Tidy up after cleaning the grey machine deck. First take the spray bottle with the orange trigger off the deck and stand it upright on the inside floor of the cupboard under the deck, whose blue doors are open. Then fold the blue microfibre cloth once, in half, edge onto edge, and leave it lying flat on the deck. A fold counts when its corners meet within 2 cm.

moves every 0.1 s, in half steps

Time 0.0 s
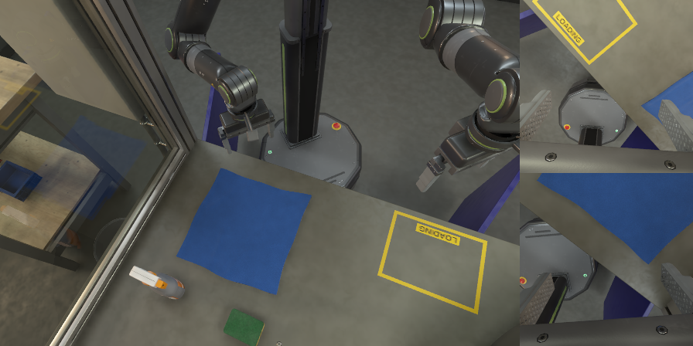C562 R477682367500600500407500463110e437644426 L576641317500600500407500463110e582612386

R502498502 L502498504
R499498492498504502500 L514508505496500506500
R496500476494512506495 L532522506491498513500
R495500458489520509500 L553536516487496519500
R494498443487526513500 L569546525480496525500
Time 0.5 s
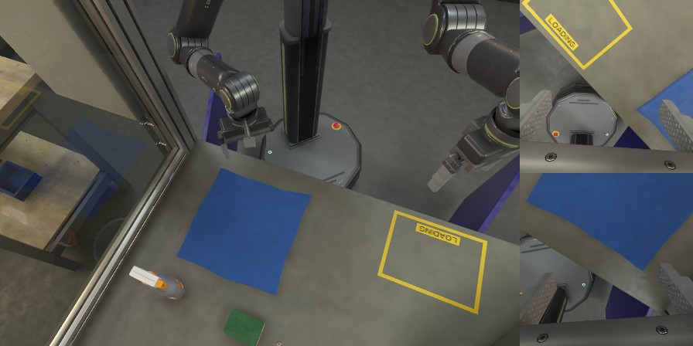C562 R476682359495600495404494473105e439645423 L584647319489599492409487461110e587619390

R490496439487530515500 L576550537478496525500
R490494439485530513494 L573548551479496521500
R486494439485530513500 L564542566481496515500
R482492439485530513497 L555538580485496509500
R482490437483530513500 L548536587490496505500
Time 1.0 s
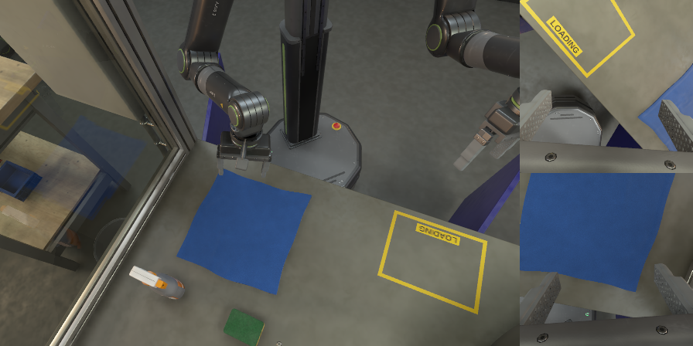C562 R472681342479597486402480504096e446648411 L602659336475593474414466462110e601640411

R482488437483530513497 L542532593492498503500
R480486437485530513500 L535528599492498503500
R478484438485530513497 L531524602492498501500
R478484438483530513500 L525520604494498500500
R476482440483530513497 L519516608496498498500
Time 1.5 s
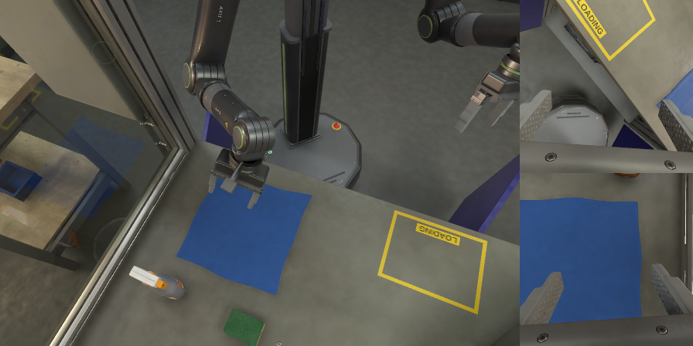C562 R466677324463591481411471535087e451648397 L611666363475591467415463463110e606653438

R476480442485530511500 L515514609500498496500
R476478444485530511497 L513510609502500496500
R476478444485530511500 L511508609502500496500
R476476446485530511497 L509508611504500494500
R475474448485530513500 L507506609507500492500
